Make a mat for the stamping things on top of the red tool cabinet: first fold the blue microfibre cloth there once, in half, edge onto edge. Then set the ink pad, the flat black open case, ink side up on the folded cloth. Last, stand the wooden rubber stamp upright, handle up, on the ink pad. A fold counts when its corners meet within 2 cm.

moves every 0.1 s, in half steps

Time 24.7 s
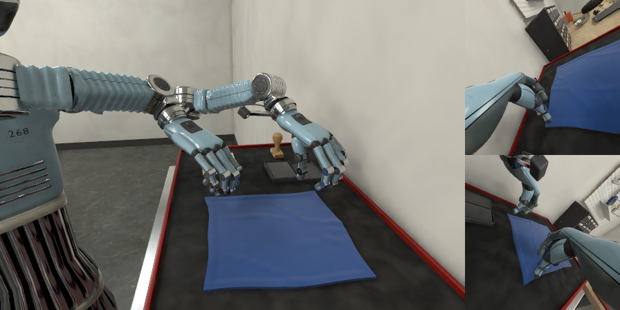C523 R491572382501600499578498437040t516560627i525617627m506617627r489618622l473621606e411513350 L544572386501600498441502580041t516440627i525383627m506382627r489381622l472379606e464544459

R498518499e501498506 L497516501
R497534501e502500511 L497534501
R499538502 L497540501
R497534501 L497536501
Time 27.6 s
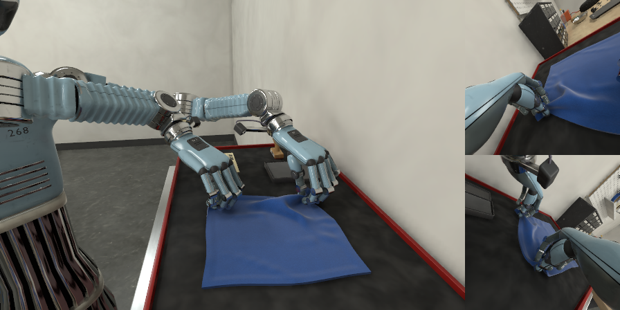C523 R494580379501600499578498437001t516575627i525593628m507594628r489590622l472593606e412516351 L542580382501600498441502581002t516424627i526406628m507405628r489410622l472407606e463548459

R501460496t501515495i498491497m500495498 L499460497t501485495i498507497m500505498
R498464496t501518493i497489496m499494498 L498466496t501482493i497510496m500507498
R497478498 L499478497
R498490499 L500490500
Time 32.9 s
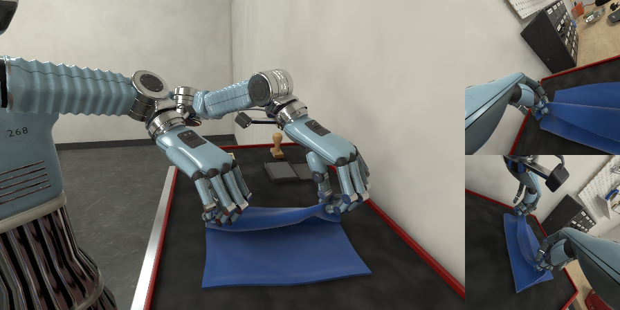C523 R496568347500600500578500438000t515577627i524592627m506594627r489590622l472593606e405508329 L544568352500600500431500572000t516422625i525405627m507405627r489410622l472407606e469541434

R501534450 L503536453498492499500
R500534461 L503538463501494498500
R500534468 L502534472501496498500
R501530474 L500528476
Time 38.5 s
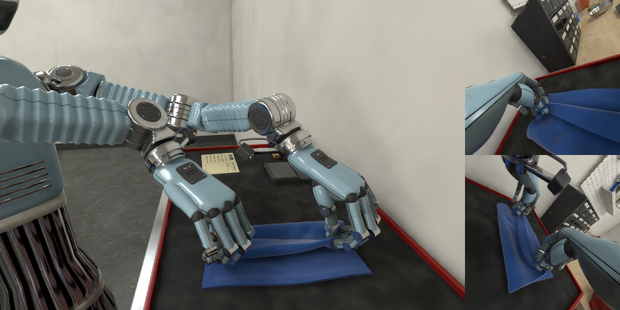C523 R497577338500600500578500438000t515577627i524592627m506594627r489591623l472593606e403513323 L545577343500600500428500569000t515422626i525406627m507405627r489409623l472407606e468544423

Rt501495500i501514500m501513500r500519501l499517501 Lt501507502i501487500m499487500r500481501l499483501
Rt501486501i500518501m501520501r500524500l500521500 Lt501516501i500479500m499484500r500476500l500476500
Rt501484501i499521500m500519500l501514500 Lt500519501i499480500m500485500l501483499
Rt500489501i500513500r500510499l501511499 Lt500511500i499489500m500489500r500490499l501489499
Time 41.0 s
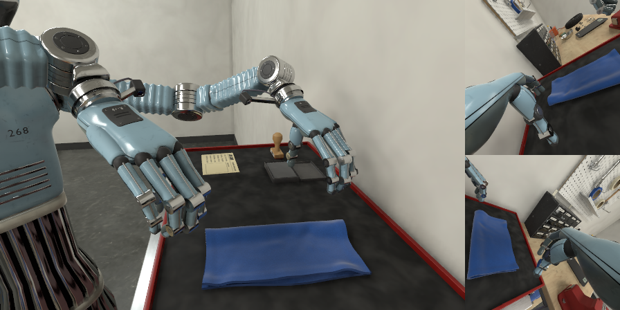C523 R479550325501600500578499438039t516562627i525617627m507618627r489618622l472620607e385496306 L541563378501600498458502591108t516478626i525345627m507345628r489344622l472345603e467541450

R452474481 L488506606500526500500
R455476481 L486506605502526501500
R457476482 L486508605501530503500
R457476482 L488514601499528502500
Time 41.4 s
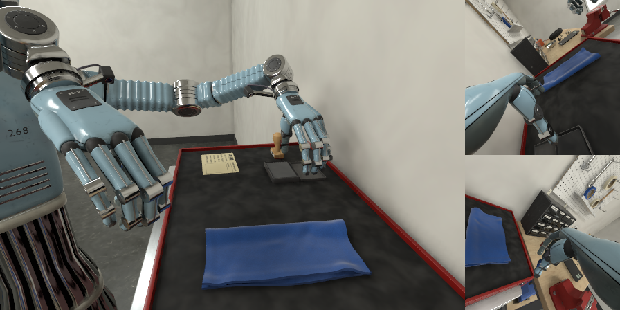C523 R469545321501600500578499438039t516562627i525617627m507618627r489618622l472620607e376492300 L538564401501600497478503598108t516477626i525345628m507345628r489344622l472344603e465539458

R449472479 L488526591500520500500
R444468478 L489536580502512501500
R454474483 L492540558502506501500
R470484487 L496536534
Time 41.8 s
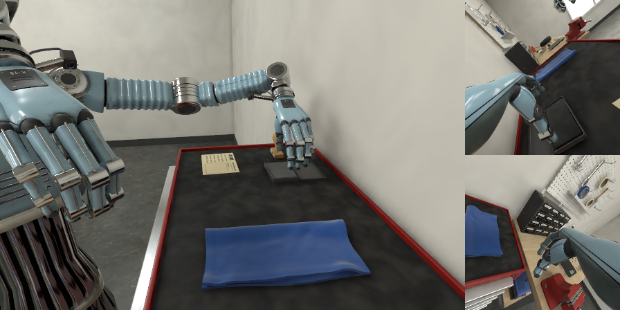C523 R458538317501600500578499438039t516562627i525617627m507618627r489618622l472620607e366489296 L536571418501600496489504599108t516477626i525345628m507345628r489344622l472344603e464539462

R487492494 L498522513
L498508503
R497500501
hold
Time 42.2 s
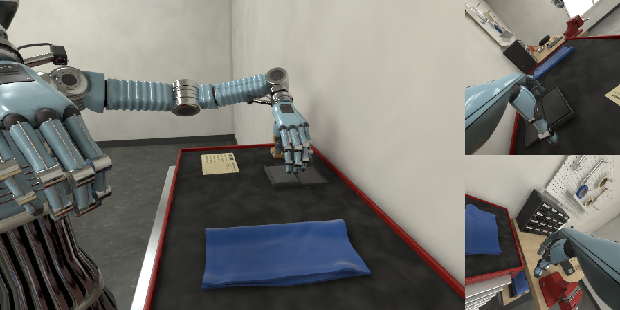C523 R457538316500600500578500438039t516562627i525617627m507618627r489618622l472620607e364488295 L535574419500600497489503599108t516477626i525345628m507345628r489344622l472344603e463540462

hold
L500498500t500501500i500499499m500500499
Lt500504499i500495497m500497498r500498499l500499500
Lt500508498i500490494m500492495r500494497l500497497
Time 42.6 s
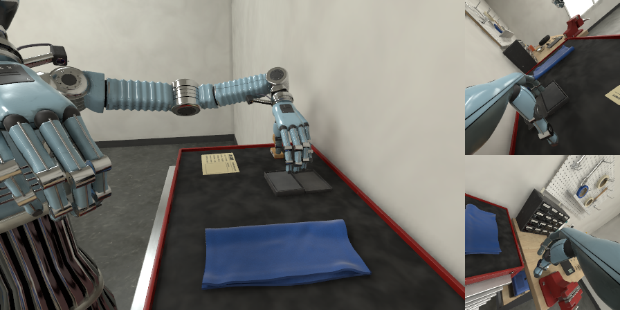C523 R456538316500600500578500438039t516562627i525617627m507618627r489618622l472620607e364488295 L536574419500600497489503599108t516479626i525343626m507344627r489344622l472344603e463540462

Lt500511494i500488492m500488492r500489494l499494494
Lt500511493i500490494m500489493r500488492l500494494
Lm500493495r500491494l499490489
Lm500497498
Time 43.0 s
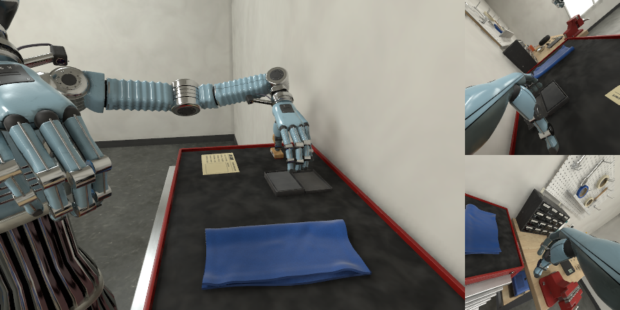C523 R456538316500600500578500438039t516562627i525617627m507618627r489618622l472620607e364488295 L536574420500600497489503599108t516490620i525330619m507331618r489330614l472338596e463540462

hold
Lt500499500i500502501m500501501r500502501l499500500
L497500483500498500500t500496502i500506504m500505504r500505504l500505505
L495502455500496500500r500505504
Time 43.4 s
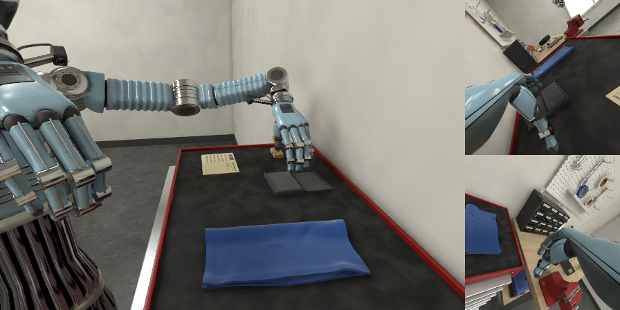C523 R457538316500600500578500438039t516562627i525617627m507618627r489618622l472620607e364488295 L535574418501600497488503599108t516489620i525332620m507332619r489331615l472338597e463540462

L493504437500494500500t500495503i500506503m500505503r500505503e494518505
L492504431500492500500t500496503i500504503m500505503r500505502
L492512445500494500500t500500499i500501501m500501501
L496520471t500497501i500504502m500502501
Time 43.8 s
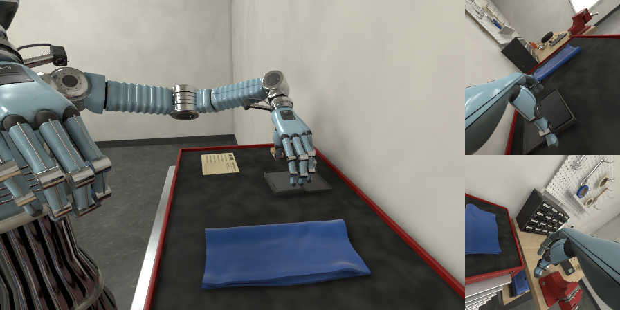C523 R456538316500600500578500438039t516562627i525617627m507618627r489618622l472620607e364488295 L534576405500600498484502599108t516485622i525338624m507338623r489338618l473343602e462544463

L500526490498498499500t500498500i500502500m500501500
L498526499t500496502i500504501m500502500
L497518501t500502499i500499500m500499500
L498508499t500501500i500500501m500500501
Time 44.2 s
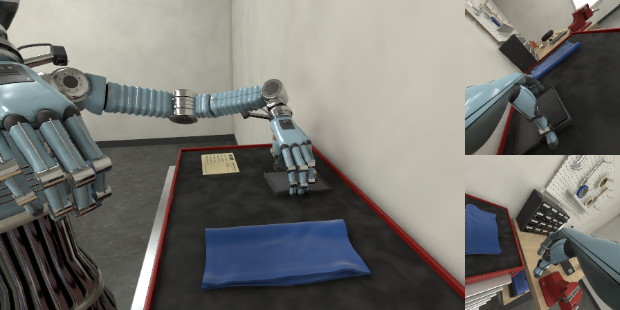C523 R456538316500600500578500438039t516562627i525617627m507618627r489618622l472620607e364488295 L534581404501600498483502598108t516483623i525341625m507339623r489338619l473343602e461547463

L500504500t500498501i500502501m500502501
hold
Lt500500501i500498499m500499500
Lt500502500m500499500
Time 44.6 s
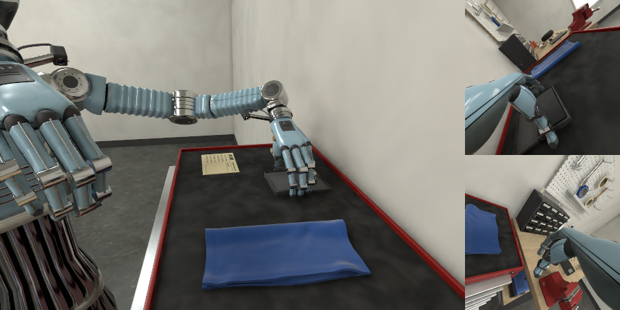C523 R457538316500600500578500438039t516562627i525617627m507618627r489618622l472620607e364488295 L534582404501600498483503598108t516481624i525342625m507340624r489338619l473343602e461548462

Lm500499500
hold
Lt500498502i500507503m500507503r500506504l499505504
Lt500489503i500512503m500512503r500511504
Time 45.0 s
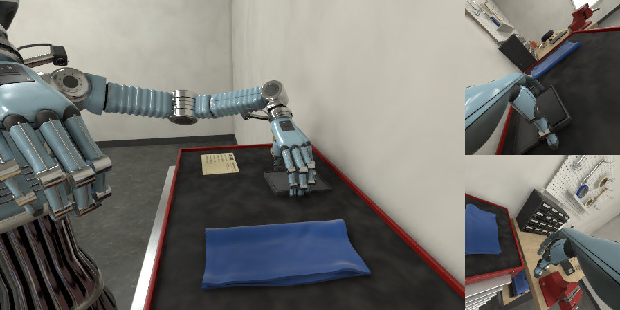C523 R456538316500600500578500438039t516562627i525617627m507618627r489618622l472620607e364488295 L534581404501600498483503598108t516481625i525344626m507343626r489342621l473349607e461547462

Lt500488502i500512502m500512502r500512503l499505502
Lm500506501r500506501l499501498
Lt500501501i500501501m500500501r500506500l500501498
Lt500504499i500504502m500502501r500501500
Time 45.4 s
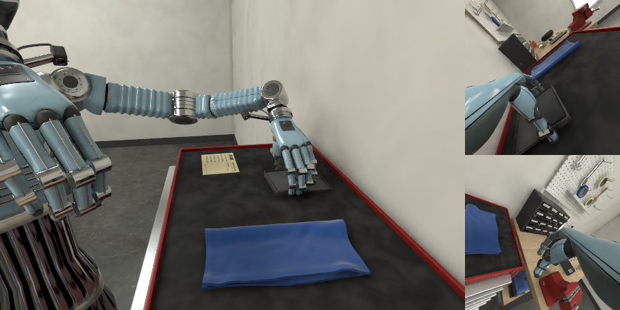C523 R457538316500600500578500438039t516562627i525617627m507618627r489618622l472620607e364488295 L534582404501600498483502598108t516476627i525350627m507350627r489352622l473352607e461547462

Lt500501500i499507503m500504501r500501500
Lt500495501r500502501
hold
Lt500492502i500506500m500504500l500503500
hold
Li500507501m500504500
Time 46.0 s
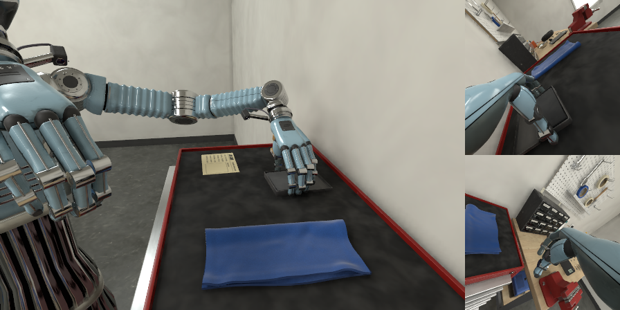C523 R456538316500600500578500438039t516562627i525617627m507618627r489618622l472620607e364488295 L534581404501600498483503598106t516476627i525354628m506353628r489353623l473355607e461547462

hold
hold
L498482499
L498462496
L495436489
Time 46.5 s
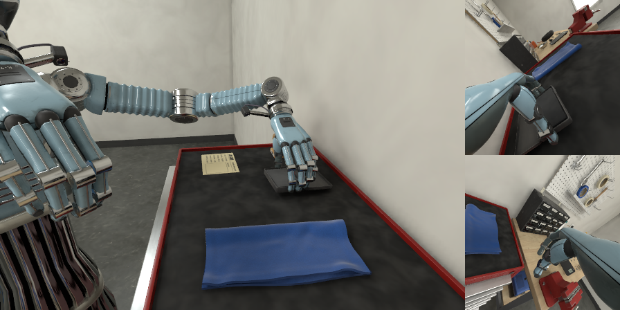C523 R457538316500600500578500438039t516562627i525617627m507618627r489618622l472620607e364488295 L534578403501600498483502598106t516476627i525354628m506353628r489353623l473355606e462546463

L492424477
L480440447500502500500
L472468417499504502500
L468488402499504502500
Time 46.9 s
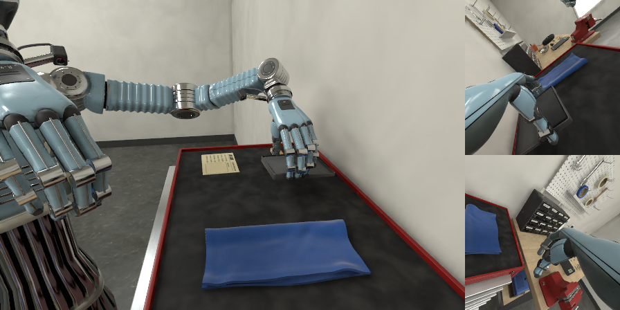C523 R456538316500600500578500438039t516562627i525617627m507618627r489618622l472620607e364488295 L530566392500600498484502599106t516476627i525354628m506353628r489353623l473355606e464542460

L465498400500506500500e506508470
L464500402
L466500401498504499500
L465502400498506499500
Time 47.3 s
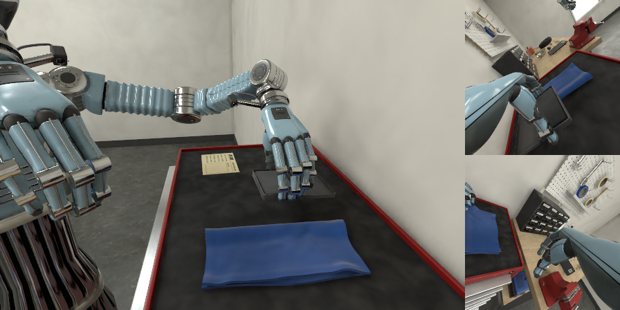C523 R456538316500600500578500438039t516562627i525617627m507618627r489618622l472620607e364488295 L524566373500600498487502599106t516476627i525354628m507353628r489353623l473355606e466544451

L465504400
L466506406497504501500
L470508413497504501500
L478520434
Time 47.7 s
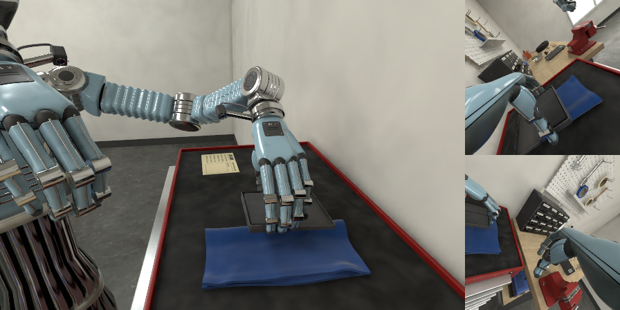C523 R456538316500600500578500438039t516562627i525617627m507618627r489618622l472620607e364488295 L516567349499600498491502600106t516476627i525354628m507353628r489353623l473355606e468546439

L483532454498502499500
L488538475
L494540488
L499534494
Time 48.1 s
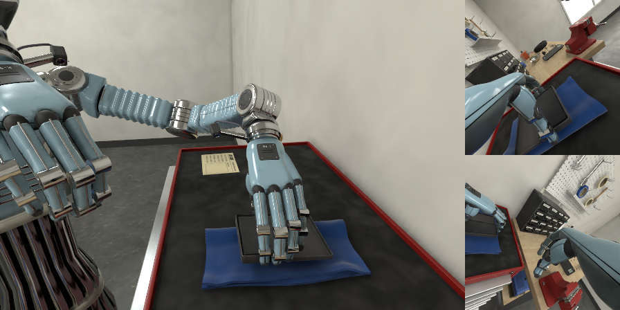C523 R456538316500600500578500438039t516562627i525617627m507618627r489618622l472620607e364488295 L513575342500600497491503600106t516476627i525354628m507353628r489353623l473355606e467550435

L499524497
L499512502
hold
L499498502
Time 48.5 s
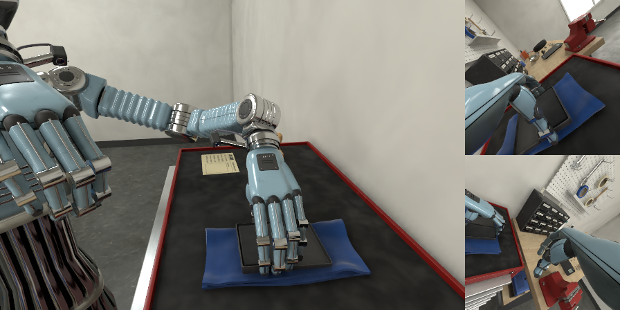C523 R456538316500600500578500438039t516562627i525617627m507618627r489618622l472620607e364488295 L513579342500600497492503600106t516476627i525354628m507353627r489353623l473355606e466552435

hold
Lt500494501i500505501
Lt500498500i500502500m500501500
Lt500501500i500499500m500499500r500499500l500499500
L500500500t500503498i500497500m500497500r500496500l500497500
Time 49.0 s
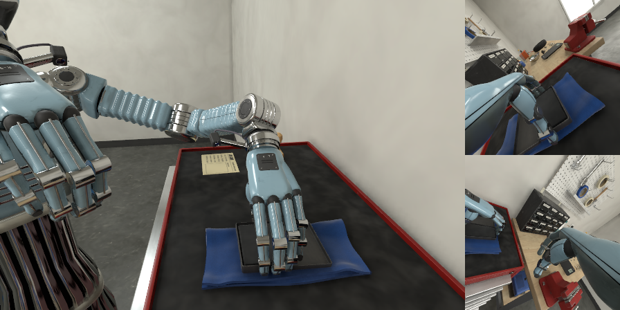C523 R456538316500600500578500438039t516562627i525617627m507618627r489618622l472620607e364488295 L513579342500600497492503600107t516476627i525353627m507353627r489353623l473355606e466552435

Lt500505497i500495500m500495500l500494500
Lt500505496i500489498m500489498r500490498l500492497
Lt500509495r500491498
Li500495499r500494498l500494495
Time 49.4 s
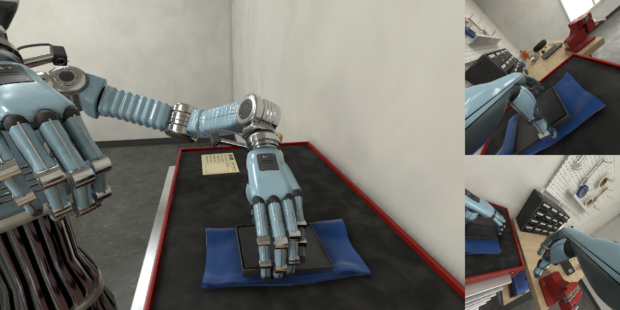C523 R456538316500600500578500438039t516562627i525617627m507618627r489618622l472620607e364488295 L513579342500600497491503600108t517471626i525342626m507342626r489342622l473346604e466552435

Lt499514496m500499499
hold
hold
Lt499503499
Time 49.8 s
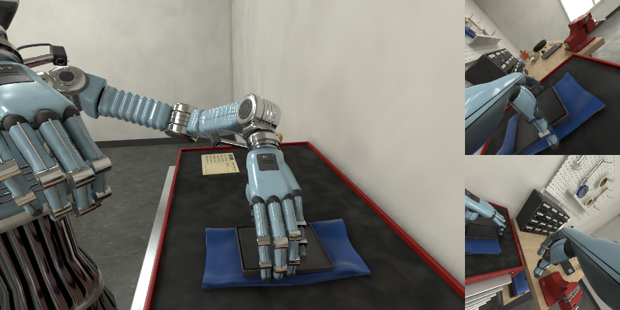C523 R456538316500600500578500438039t516562627i525617627m507618627r489618622l472620607e364488295 L513579342500600497492503600108t516485623i525341626m507341625r489341621l472341600e466552435

L500496500
L500476500
L499454502
L498432503t500504499
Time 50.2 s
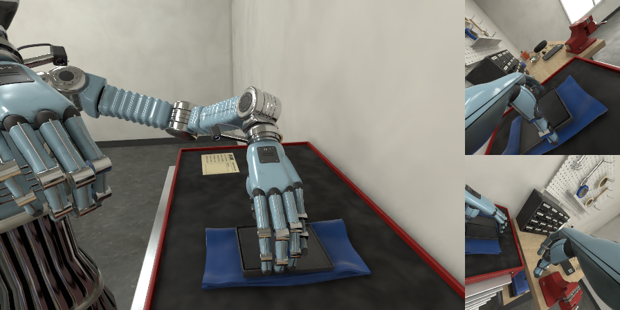C523 R456538316500600500578500438039t516562627i525617627m507618627r489618622l472620607e364488295 L513574342500600497491503600108t516477627i525341626m507341625r489341621l472341600e467550435

L500422510500498500500t500500499i500507501m500506502r500506502l500505505
L507434536500488500500t500491502i500513501m500512502r500512502l500510506
L513454562502478501500t500490501i500512501m500511502r500512501l500509505e500478563
L518474586502472501500t500494500i500513501m500513501r500512500l500509501
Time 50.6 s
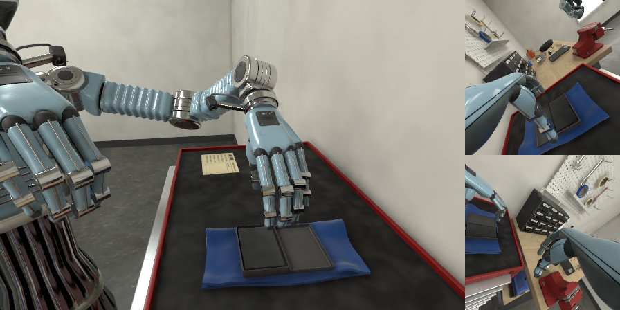C523 R456538316500600500578500438039t516562627i525617627m507618627r489618622l472620607e364488295 L515560350500600498483502598103t516471628i525353627m507352627r489352622l473351607e468544441

L519486599500468500500t500497500i500513500m500512500r500512500l500511500
L519492603500466500500t499491501i500512500m500512500r500512500l500511499
L520492601502466501500t500487500i500512500m500512500r500512500l500511499
L520492601502466501500i500505500m500512500r500511500l500510499
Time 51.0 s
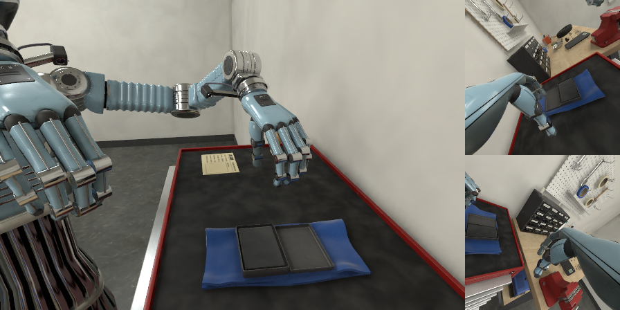C523 R457538316500600500578500438039t516562627i525617627m507618627r489618622l472620607e364488295 L519558372501600498458502591078t516463629i525369627m506368627r489368622l473366606e463541462

L520492601502468501500t500493499i500505500m500505500r500505500l500505500
L520492601502468501500t500492500i500504500m500504500r500503500l500503500
L520492601502466501500t500499500i500501500m500501500
L520492601502466501500t500496500i500503500m500503500
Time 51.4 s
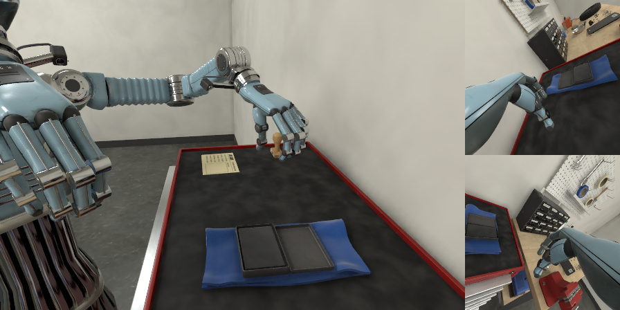C523 R456538316500600500578500438039t516562627i525617627m507618627r489618622l472620607e364489295 L524556394501600498436502577062t516454628i525375627m506375627r489374622l473372606e455536479

L520492601503466502500t500495500i500501500m500501500
L521492602503466502500
L521492602502466501500t500495500
L520492601502466501500t500498500i500502500m500501500
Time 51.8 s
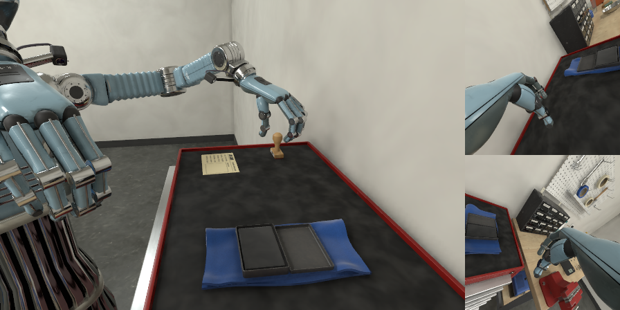C523 R456538316500600500578500438039t516562627i525617627m507618627r489618622l472620607e364489295 L528554416501600499419501558056t516448628i525376627m506376627r489374622l473372606e446530489

L519494599502466501500i500501500m500499500
L520498594502470501500t500499500i500499500
L519502591503476502500i500499500m500499500
L518508593503486502500
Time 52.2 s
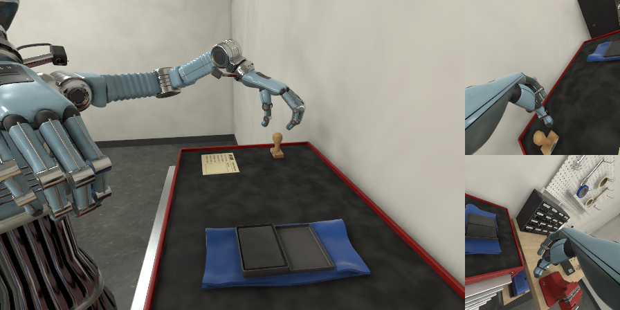C523 R456538316500600500578500438039t516562627i525617627m507618627r489618622l472620607e364489295 L532553437500600499408501539055t516447628i525376627m506375627r489374622l473372606e441532494

L517516592
L512526567
L507530536
L503522514
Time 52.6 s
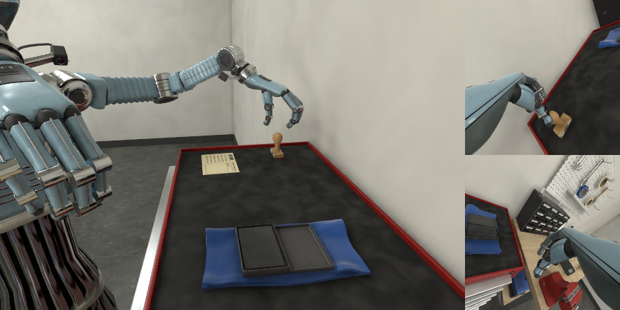C523 R457538316500600500578500438039t516562627i525617627m507618627r489618622l472620607e364488295 L535558452500600500407500537055t516447628i525376627m506375627r489374622l473372606e437538497

L501512506
hold
hold
hold
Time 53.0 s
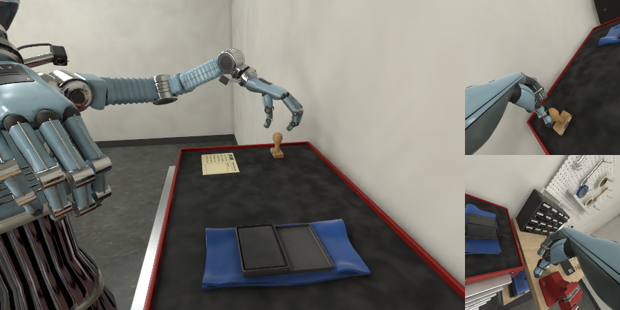C523 R456538316500600500578500438039t516562627i525617627m507618627r489618622l472620607e364488295 L535560452500600500407500537055t516447628i525376627m506375627r489374622l473372606e437539497

L499518502
L498534503
L498538503
L499530502
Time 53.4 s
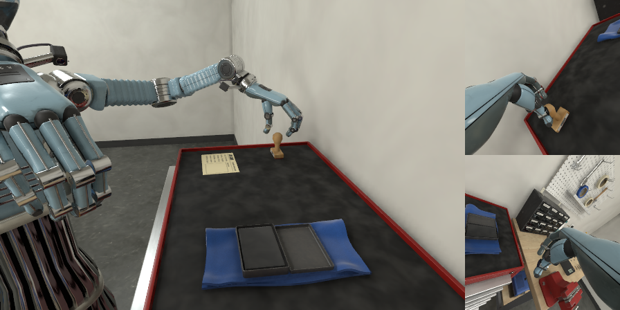C523 R456538316500600500578500438039t516562627i525617627m507618627r489618622l472620607e364488295 L535565453500600500407500537055t516447628i525376627m506375627r489374622l473372606e436542497

L499518502
L500508500
hold
hold
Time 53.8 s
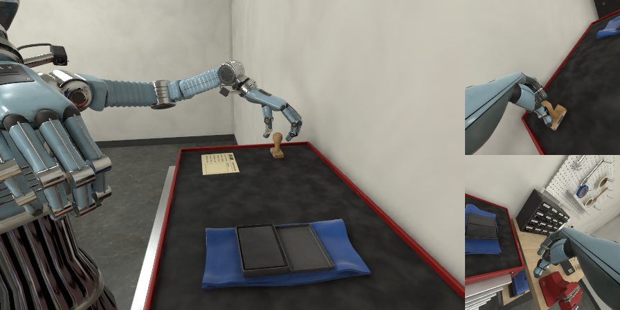C523 R456538316500600500578500438039t516562627i525617627m507618627r489618622l472620607e364488295 L535568453500600500407500537055t516447628i525376627m506375627r489374622l473372606e435543497

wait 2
Lt500494500i500506500m500506500r500506500l500506500
Lt500488499i500512500m500512500r500512500l500512500
Lt500489499i500512500m500512500r500512500l500512500
Lt500490500i500512500m500512500r500512500l500512500
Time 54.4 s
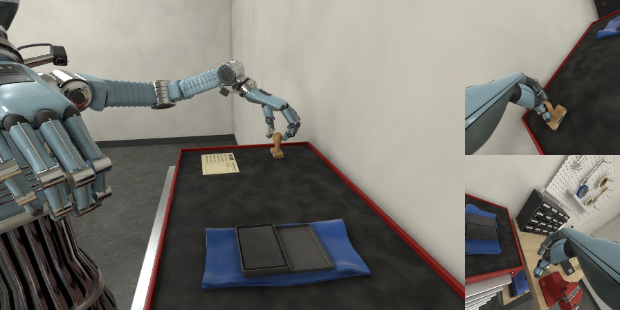C523 R456538316500600500578500438039t516562627i525617627m507618627r489618622l472620607e364488295 L535568453500600500407500537031t516436627i525388627m506388627r489387622l473385606e435543497

Lt500490500i500505500m500505500r500505500l500505500
Lt500493500i499500500m500505500r500505500l500505500
Lt500495499i500502499m500501499r500505500l500504500
Lt500491498i499508499m500503499
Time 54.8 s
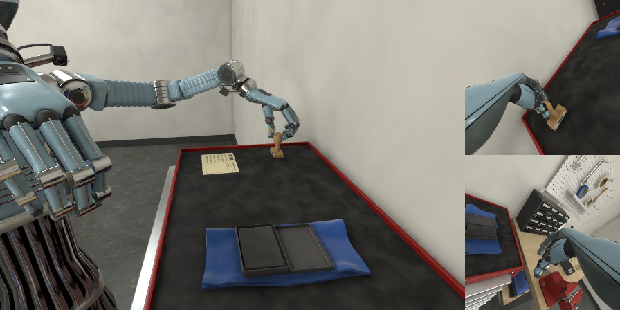C523 R456538316500600500578500438039t516562627i525617627m507618627r489618622l472620607e364488295 L535568453500600500407500537025t516431627i525390627m506390628r489395622l473392606e435543497

Lt501485496i499511498m500506498
Lt501484496i499512497
Lm500507498
Lt501488497i499510498m500506498
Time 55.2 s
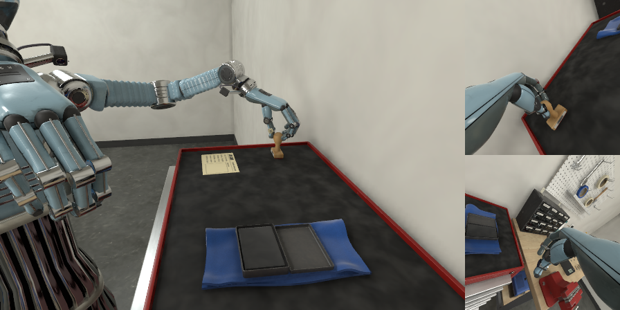C523 R456538316500600500578500438039t516562627i525617627m507618627r489618622l472620607e364488295 L535568453500600500407500537023t515429628i526390627m507390627r489396622l473393606e435543497

Lt502491498i499507499m500505499
Lt502493497i499506499m500504499
Lt502488497i498509499m500506499
Lt502487496i498510498
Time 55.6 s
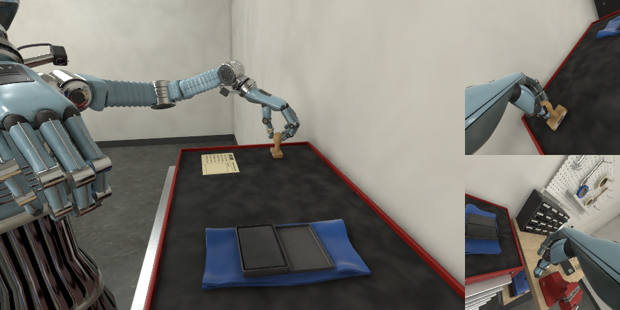C523 R456538316500600500578500438039t516562627i525617627m507618627r489618622l472620607e364488295 L535568453500600500407500537023t516430628i525390627m507390627r489396622l473393606e435543497

Lt502486497m500506499
hold
Lt502486496i499511498
L498486499t502487497i499509499m500505499e498488503
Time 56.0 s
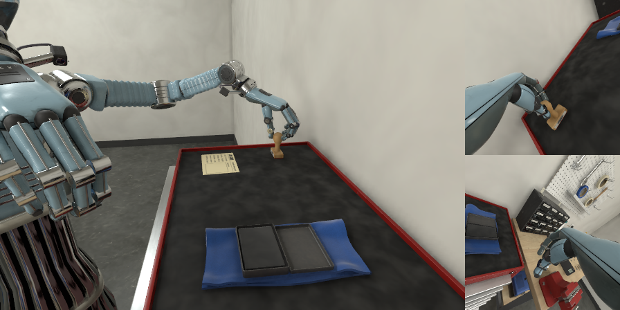C523 R456538316500600500578500438039t516562627i525617627m507618627r489618622l472620607e364488295 L535568453500600500407499537023t516430628i525390627m507390628r489396622l473393606e435543497

L498466499t502491498i499507499m500504499
L497442491t502494498i499505499m500503499
L494422477t501495499i499504500
L489428453t501496499i499503500m500502500
